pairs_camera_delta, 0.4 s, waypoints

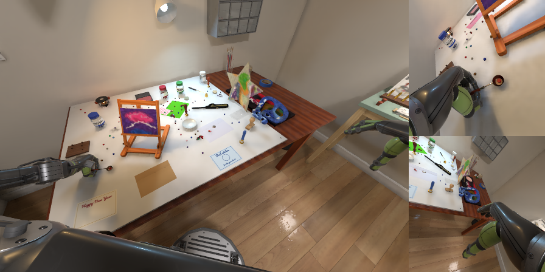R 468 35 405, 1 53 85, -1 -85 53, 96, tips 15 -12 123, 21 106 124, 4 106 125, -13 107 122, -28 104 102. L -511 165 647, -1 66 75, 25 72 -64, 0, tips 17 -35 106, 19 -53 107, 7 -43 68, -10 -40 61, -21 -39 55. Base. Head 10 48. Camera 592, 0 -67 -74

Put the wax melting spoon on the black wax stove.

R: position x=+1 y=+0 z=+0 rotation rx=+0.0 ry=+0.0 rz=+0.0 thumb thumb_x=+0 thumb_y=+0 thumb_z=+0 middle middle_x=+0 middle_y=+0 middle_z=+0 ring ring_x=+0 ring_y=+0 ring_z=+0 | L: position x=-4 y=-24 z=-15 thumb thumb_x=+1 thumb_y=-4 thumb_z=-2 index index_x=+0 index_y=+5 index_z=-3 middle middle_x=+0 middle_y=+0 middle_z=-4 ring ring_x=+0 ring_y=-1 ring_z=-4 little little_x=+0 little_y=-1 little_z=-3 | base forward=+0 left=+0 turn_left=+0.0 | head pan=-0.1 tilt=+0.0
